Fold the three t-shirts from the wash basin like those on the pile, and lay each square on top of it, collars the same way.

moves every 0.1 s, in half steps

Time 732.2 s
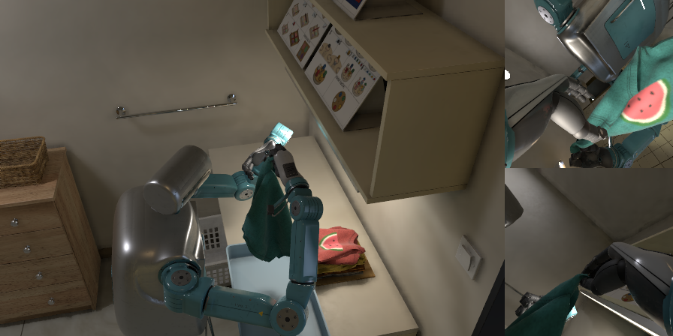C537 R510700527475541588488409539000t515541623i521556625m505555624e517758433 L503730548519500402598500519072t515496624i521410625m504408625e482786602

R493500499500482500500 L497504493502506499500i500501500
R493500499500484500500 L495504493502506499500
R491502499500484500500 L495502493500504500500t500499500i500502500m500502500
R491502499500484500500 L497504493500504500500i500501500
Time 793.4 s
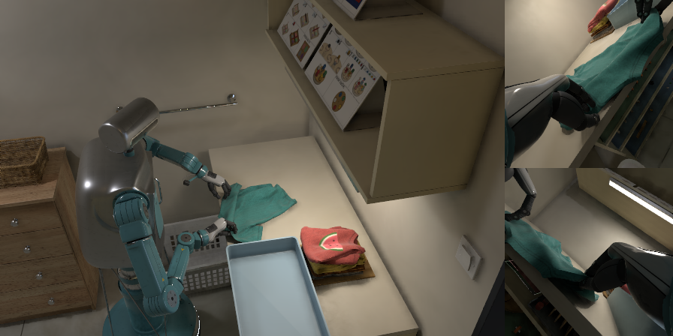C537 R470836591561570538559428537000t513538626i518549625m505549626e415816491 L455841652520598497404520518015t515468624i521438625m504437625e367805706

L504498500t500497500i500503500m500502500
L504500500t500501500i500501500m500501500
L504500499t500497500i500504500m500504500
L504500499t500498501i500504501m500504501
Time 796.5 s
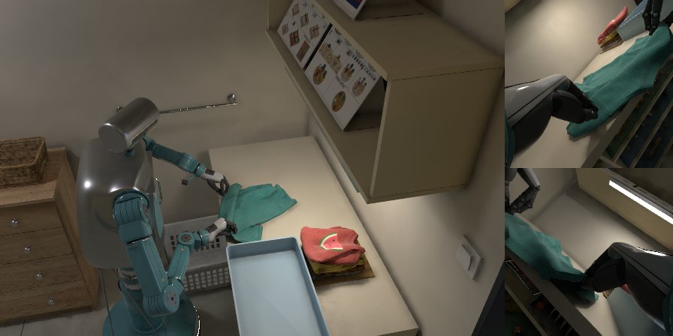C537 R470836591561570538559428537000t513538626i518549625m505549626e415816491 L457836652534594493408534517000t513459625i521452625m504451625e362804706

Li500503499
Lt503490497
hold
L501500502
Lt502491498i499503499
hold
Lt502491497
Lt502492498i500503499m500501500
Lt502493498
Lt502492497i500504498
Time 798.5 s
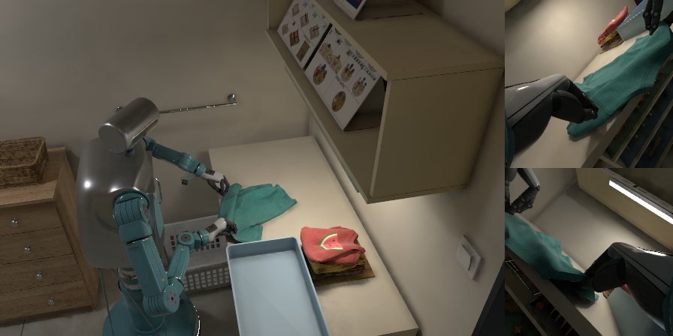C537 R470836591561570538559428537000t513538626i518549625m505549626e415816491 L457836652534594493408534517000t513459625i521452625m504450625e362804706

Lt502491498i500502499
Lt502491497
Lt502492498
Lt502496499i500499500m500501500
Lt502495499i499500500
Lt502495499i500499500m500501500
hold
Lt502493497i500501499
Lt502496499i500499500m500500499
R505490502 L504492505497498499500t502497499i500498500m500499500
R518468508 L510478513491498499500t502501500i500492502m500496500
R529452512 L513466521486498502500t502501499i500494501
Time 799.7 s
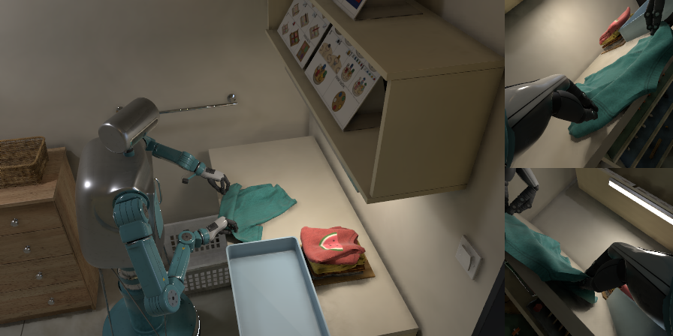C537 R471834591561570538559428537000t513538626i518549625m505549626e417816491 L458835653534594492408535515000t513460625i521451625m504449625e362803707

R531446513 L514462524484498502500t502507499i500489500m500491500
R529446512 L512462523484498502500t501502500i501493501m500497500
R530448510e541486511 L510460524486498502500t501506500i500491499m500493500
R530448510 L510460524486500502500t500502500i500497499m500498500
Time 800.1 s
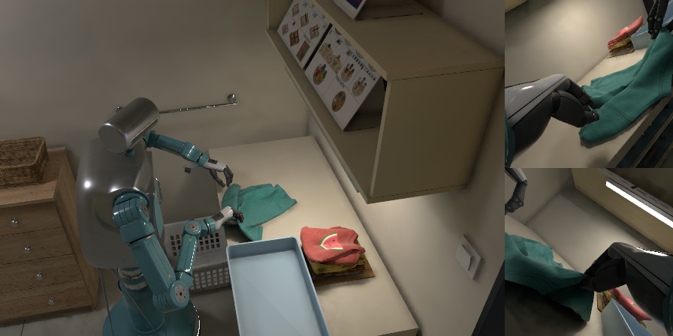C537 R478822594561570538559428537000t513538626i518549625m505549626e424814494 L461826658533592481407535510007t515464625i521442626m504442625e363795713

R527448508 L513462523484500502500t500507500i500493499m500493500
R525444507 L516462519481498501500t500503500i500498500m500498500
R522442506501500497500 L518462517479498502500t500507500i500493500m500493500
R521440509e538480515 L520464513477498501500t500503500i500497500m500497500
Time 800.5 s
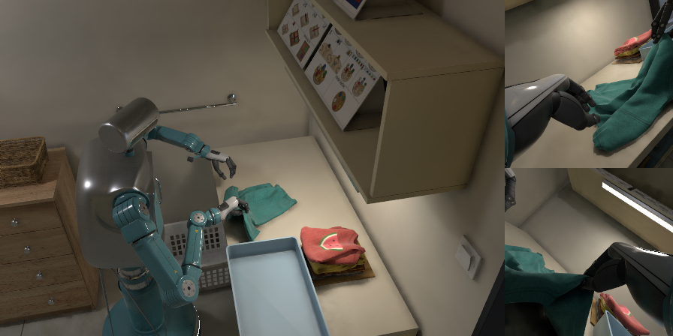C537 R483811595561569538559428537000t513538626i518549625m505549626e432811496 L464818661532590469406535504017t515469625i521437625m504437625e364787717

R521436509 L522464511475498502500t500508500i500492500m500492500
R521434509 L521462509475498502500t500503500i500497500m500497500
R521436509501500497500 L521462509475498502500t500508500i500493500m500493500
R519438510 L523464508475496502500t500503500i500498500m500498500
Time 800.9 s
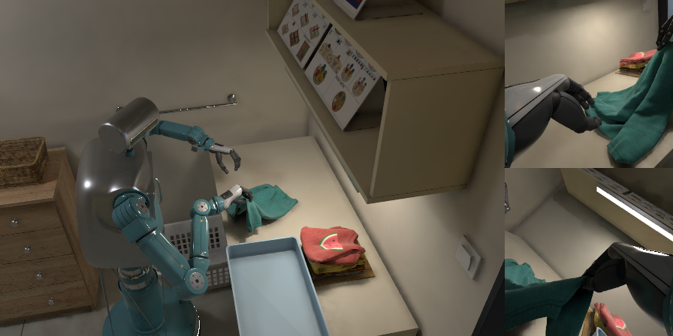C537 R487797597562568539558427536000t513538626i518549625m505549626e440807500 L468810663531583454406534497030t515475624i521431625m504431625e366783719

R522438511e541472522 L521464509475496502500t500508500i500493500m500493500
R522438511502500499500 L520464507475498502500t500503500i500497500m500497500
R521438509 L520464507475498502500t500506500i500494500m500494500
R521436509501500497500 L520462507475498502500t500503500i500498500m500497500
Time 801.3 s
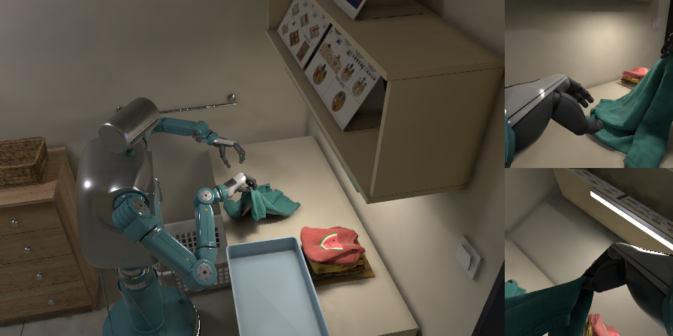C537 R492784600562568539557426536000t513538626i518549625m505549626e448801505 L472802664531574440406531489042t515481625i521425625m504425625e368782719

R519434510e538464524 L519462505475498502500t500504500i500496500m500496500
R517434510 L520466501475498502500
R514434507502500499500 L518470497475498502500
R509434505501500497500 L517472493475498502500
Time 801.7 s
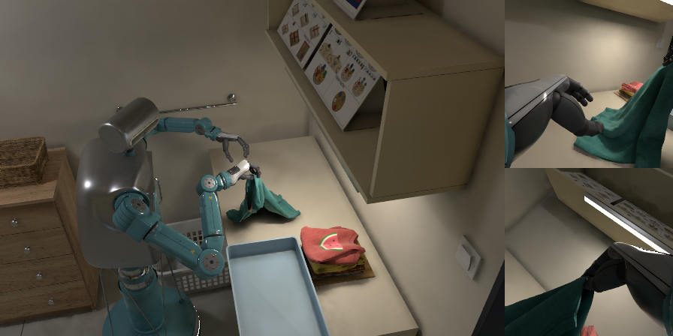C537 R496770601563567540557425535000t513538626i518549625m505549626e455794510 L477794664531562428405527482049t514485625i521421625m504421625e371783719

R506434504501500497500 L516472491475498503500
R506434504501500497500e527458519 L516472491475498503500
R506434504 L516472491475498502500
R503434503501500497500 L514474492475498502500
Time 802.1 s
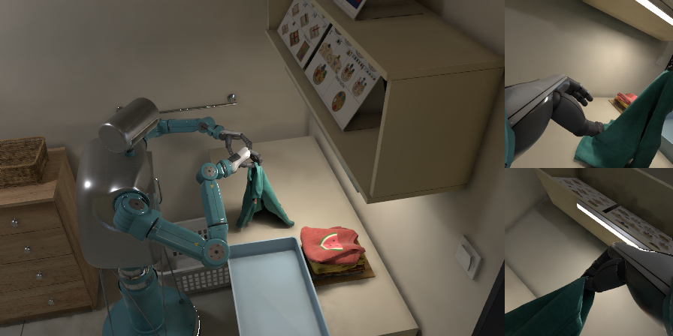C537 R497757602564565540555424535000t513538626i518549625m505549626e461786514 L480788662531549418405521477049t514485625i521421625m504421625e375787717

R503436503 L516472491475496502500
R506436504501500497500 L516472491475496502500
R506436504503500497500e518454517 L515474490475498502500
R508434503 L513474490475498502500
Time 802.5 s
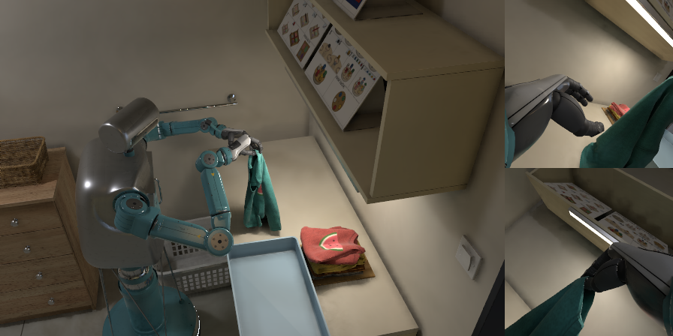C537 R498743603565564541554423534000t513538626i518549625m505549626e465777519 L483781659532534411405515472049t514485625i521421625m504421625e378790715

R508434503 L514474486475498502500
R505434502501500497500 L515476479477498501500
R503434503 L516478470477498503500
R503434501 L515480464477498503500
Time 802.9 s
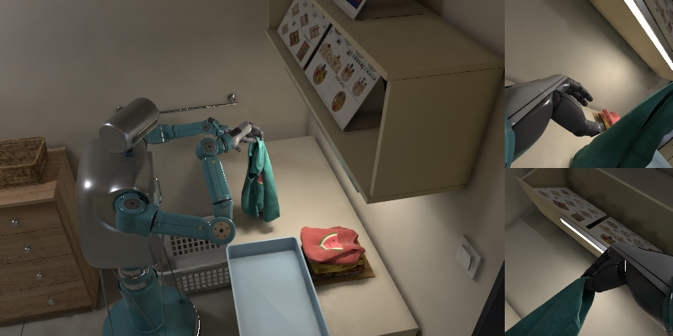C537 R499731604566563541553422533000t513538626i518549625m505549626e467767523 L486776656533520408405509469049t514485625i521421625m504421625e382794713

R502432499502500499500 L517482461479498502500
R502432499 L516484459478498500500
R500434500501500497500 L516482459478498500500
R500448500 L512486465481498501500e524524473
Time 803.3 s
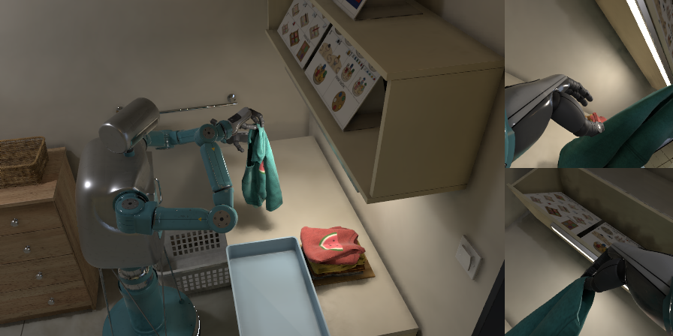C537 R500717604566562542553422533000t513538626i518549625m505549626e469757527 L489772648534505406406503467049t514485625i521421625m504421625e388799707

R500472500 L507492480
R500492500
hold
hold
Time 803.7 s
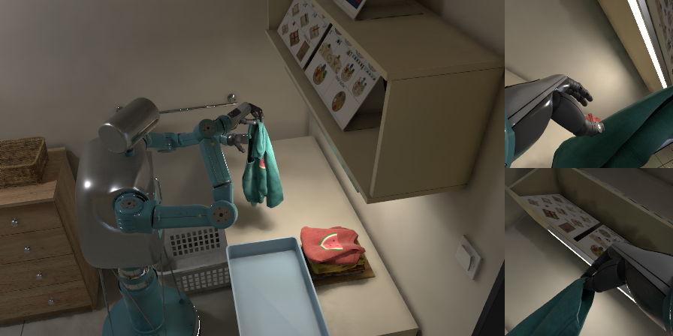C537 R500712604567562542552421533000t513538626i518549625m505549626e469755527 L491770644534500406406501466049t514485625i521421625m504421625e390801705

hold
hold
hold
hold
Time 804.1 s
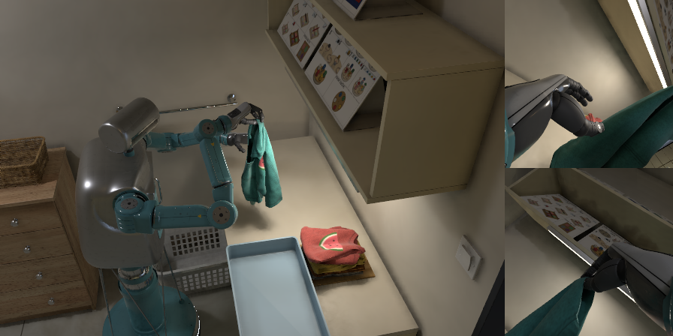C537 R500712604567562542552421533000t513538626i518549625m505549626e469755527 L491770644534500406406501466049t514485625i521421625m504421625e390801706

hold
hold
hold
hold
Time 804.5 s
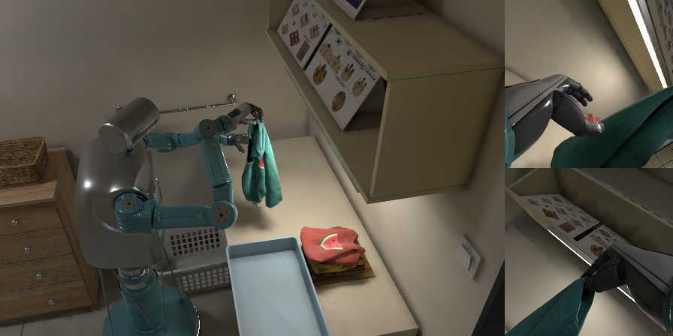C537 R500712604567562542552421533000t513538626i518549625m505549626e469755527 L491770644534500406406501466049t514485625i521421625m504421625e390801706

hold
hold
hold
hold
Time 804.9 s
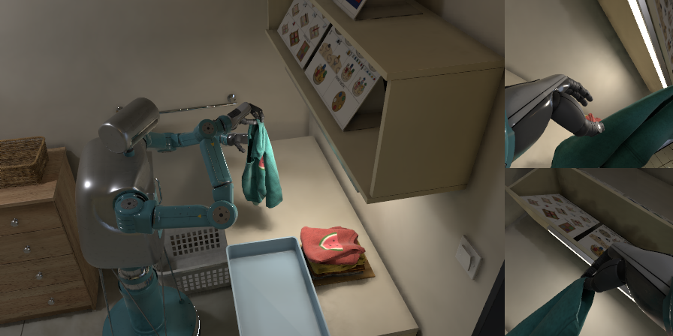C537 R500712604567562542552421533000t513538626i518549625m505549626e469755527 L491770644534500406406501466049t514485625i521421625m504421625e390801706

hold
hold
hold
hold
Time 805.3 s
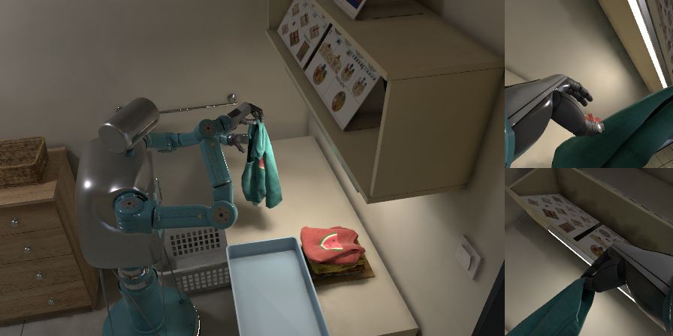C537 R500712604567562542552421533000t513538626i518549625m505549626e469755527 L491770644534500406406501466049t514485625i521421625m504421625e390801706

hold
hold
hold
hold
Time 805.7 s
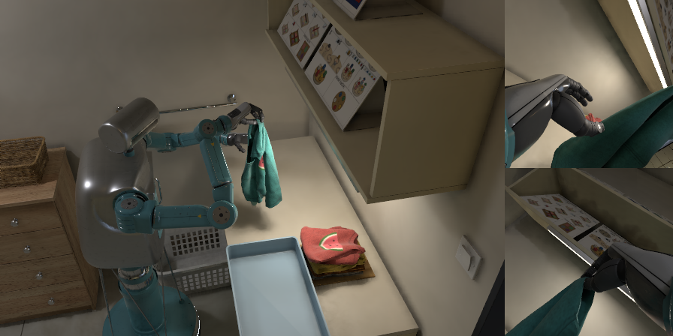C537 R500712604567562542552421533000t513538626i518549625m505549626e469755527 L491770644534500406406501466049t514485625i521421625m504421625e390801706

hold
hold
hold
hold
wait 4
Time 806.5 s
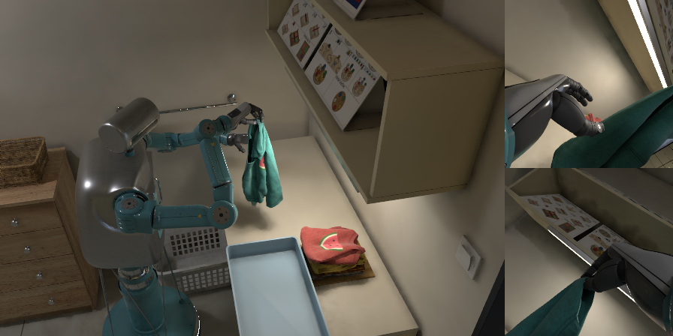C537 R500712604567562542552421533000t513538626i518549625m505549626e469755527 L491770644534500406406501466049t514485625i521421625m504421625e390801706

hold
hold
hold
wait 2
R506500504500508500500 L494500496501490502500
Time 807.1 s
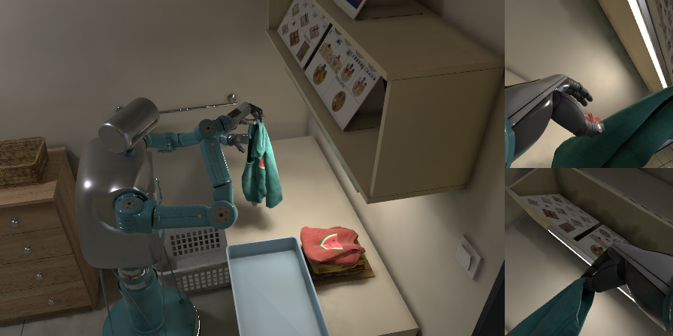C537 R500712604567562541552421532000t513538626i518549625m505549626e469755527 L491770644535500406406500465049t514485625i521421625m504421625e390801706

R510498509500514500500 L489500494501480502500
R513496510500518500500 L488500492500474500500
R512498508500518500500 L491500493499474498500
R514500507500520500500 L491500493500474500500
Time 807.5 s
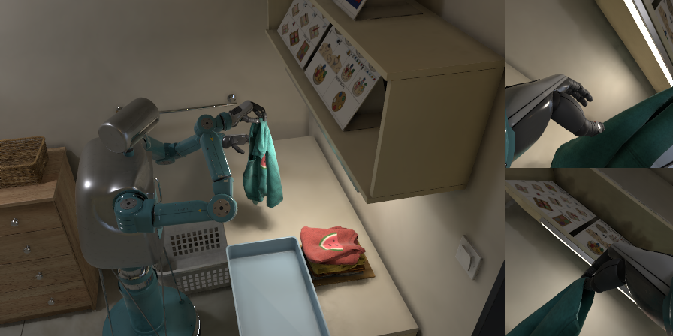C537 R502712605571562534556421526000t513538626i518549625m505549626e469752532 L489770643549500413413500451049t514485625i521421625m504421625e388811696

R513500510500520500500e497480520 L490500491500474500500
R513498510500518500500 L488500492500474500500
R513498510500518500500e497474514 L487500490500474500500
R515498509500518500500 L489500489500474500500
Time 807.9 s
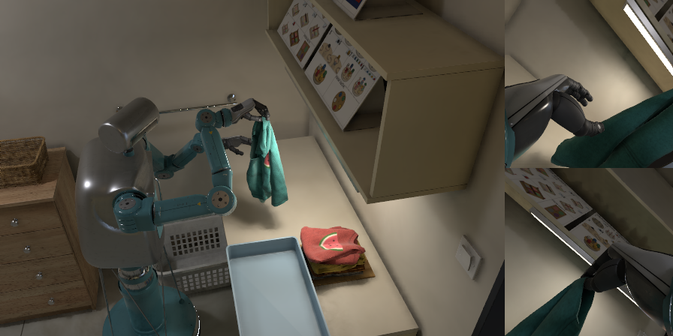C537 R506712607575562522559421517000t513538626i518549625m505549626e468748536 L487770642566500425425500434049t514485625i521421625m504421625e388820683

R515498509499518498500e495472515 L492498490500476500500
R512498508499518498500 L490498491500476500500
R512498508500518500500 L489500489500474500500
R515500509500520500500 L491500489500474500500e504516447
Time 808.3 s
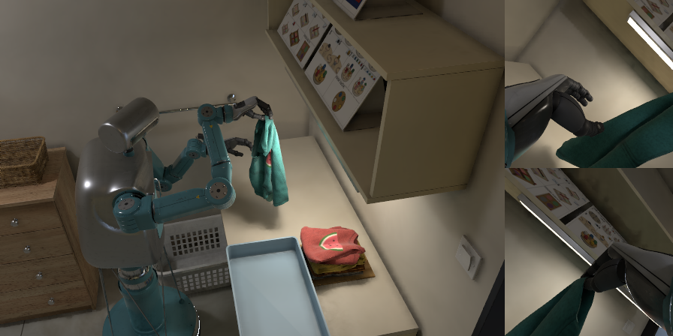C537 R509711608578562512561421510000t513538626i518549625m505549626e467743540 L485770640579500438438500421049t514485625i521421625m504421625e388826668

R515500509500520500500 L492500486500474500500e509508464
R512500513500518500500 L491500484500474500500e512504465
R510498513500518500500 L494498479500474500500e514504460
R509500511500518500500 L495498476502474499500e518500460
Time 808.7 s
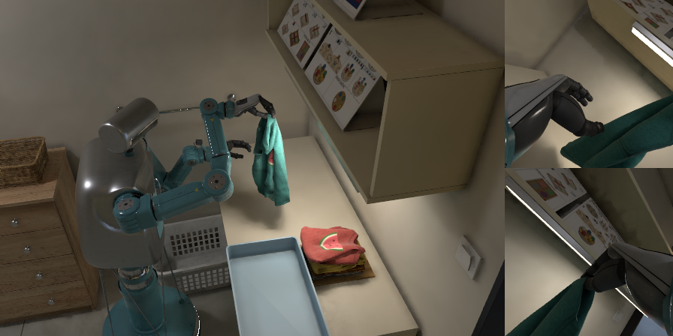C537 R511711610579562501562421501000t513538626i518549625m505549626e465740547 L484770637589500454454500411049t514485625i521421625m504421625e390828660

R512502513500520500500 L495498478502472499500e522498463
R512500513500520500500e487480531 L495500478500472500500e525494466
R510498513499518498500 L497500477500472500500e529492469
R510498513499518498500e482474531 L497498475500474500500e532488472
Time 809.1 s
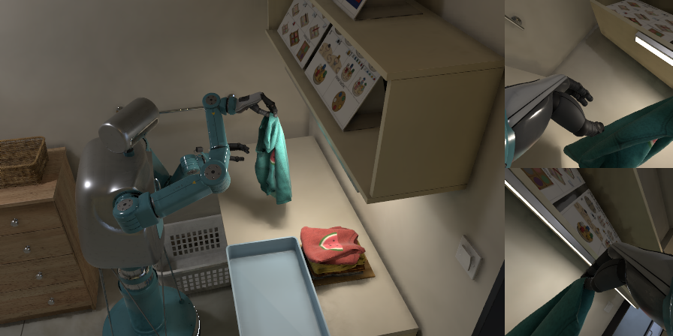C537 R514711613578561490561421493000t513538626i518549625m505549626e462737554 L483770633596500473473500404049t514485625i521421625m504421625e395827653

R510500513500520500500 L498498475500474500500e536486472
R510498513502520499500e477474535 L498498475500472500500e539482474
R510500513502518499500 L498500475500472500500e542480475
R512500513500518500500e473478539 L498498475500474500500e544478476
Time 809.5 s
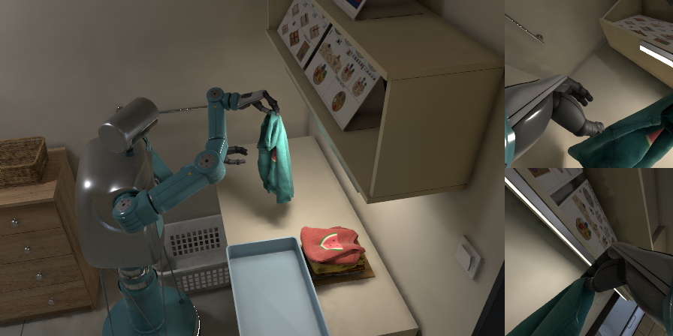C537 R516711615577561481559421485000t513538626i518549625m505549626e458732561 L483770629600500491491500400049t514485625i521421625m504421625e403823647

R512500513500518500500 L498498475501474502500e544476476
R510498515500518500500 L499498477501474502500e543470474
R508500514500518500500 L499498477500474500500e540470475
R506500509 L500498485500484500500
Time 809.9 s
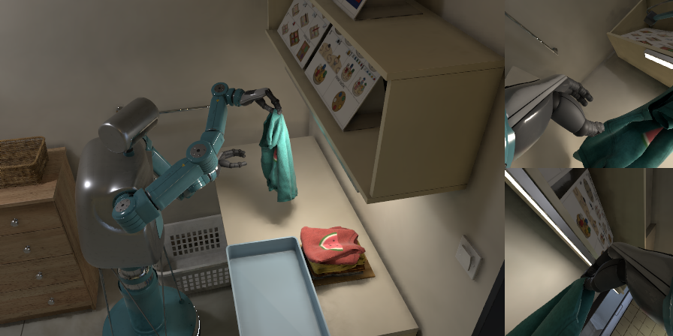C537 R518711617573562470557421476000t513538626i518549625m505549626e451729571 L483769624599500512512500401049t514485625i521421625m504421625e412818642

R503500503499504498500
R500500500
Re499492496
hold
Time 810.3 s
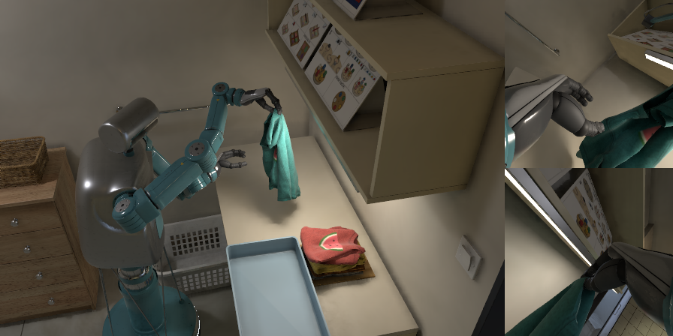C537 R518711617573561469556421476000t513538626i518549625m505549626e449728573 L483769624599500512512500401049t514485625i521421625m504421625e413817641

hold
hold
hold
hold
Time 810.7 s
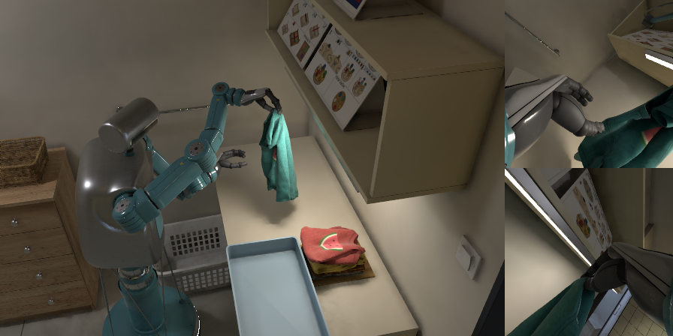C537 R518711617573561469556421476000t513538626i518549625m505549626e449728572 L483769624599500512512500401049t514485625i521421625m504421625e413817641

hold
hold
hold
hold
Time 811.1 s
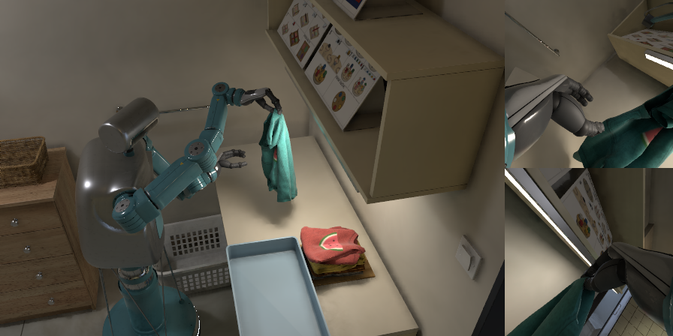C537 R518711617573561469556421476000t513538626i518549625m505549626e449728572 L483769624599500512512500401049t514485625i521421625m504421625e413817641

hold
hold
hold
hold
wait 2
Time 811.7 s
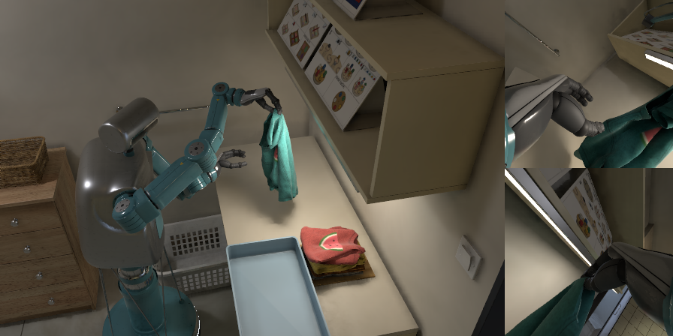C537 R518711617573561469556421476000t513538626i518549625m505549626e449728572 L483769624599500512512500401049t514485625i521421625m504421625e413817641

hold
hold
hold
hold
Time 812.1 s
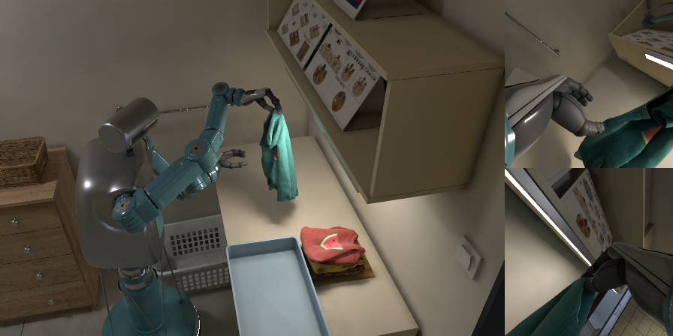C537 R518711617573561469556421476000t513538626i518549625m505549626e449728572 L483769624599500512512500401049t514485625i521421625m504421625e413817641

hold
hold
hold
hold
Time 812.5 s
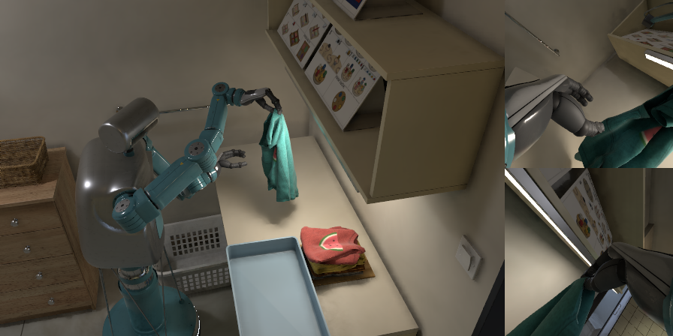C537 R518711617573561469556421476000t513538626i518549625m505549626e449728572 L483769624599500512512500401049t514485625i521421625m504421625e413817641

hold
hold
L512498497t501501500e518488508
L524496495i500499500m500499500e532476515
L530496494e537470517
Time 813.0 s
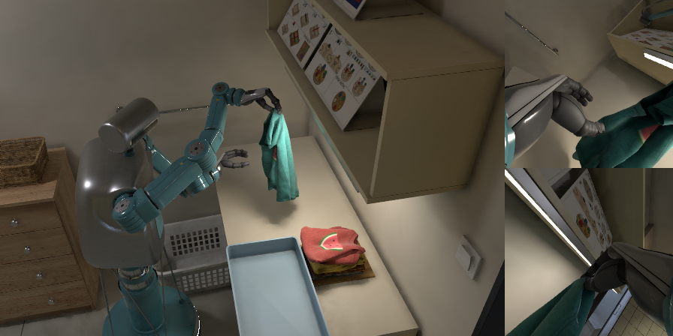C537 R518711617573561469556421476000t513538626i518549625m505549626e449728572 L485769624599500512512501401050t515486625i521421625m504421625e416815642

L530496494t500501500e535470516
L530494494e534470514
L528494495e530472511
L518496497
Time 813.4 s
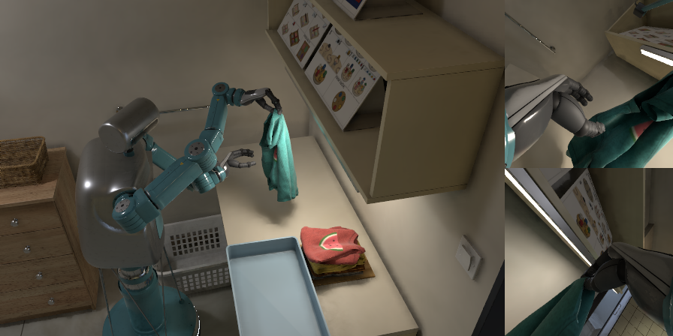C537 R518711617573561469556421476000t513538626i518549625m505549626e449728572 L492767623599500512512501401051t515486625i521420625m504420625e423808645

hold
hold
hold
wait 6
L502500499
